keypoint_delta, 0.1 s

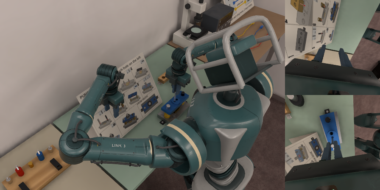R 170 903 920, 0 100 -1, 74 -1 -67, 11. L -121 834 730, 0 100 1, 74 1 -67, 44. Base. Camera 1066, 1 71 70, 100 -1 0

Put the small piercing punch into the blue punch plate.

R500504501508500493492500507 L500500500500500500500500500 B500500500
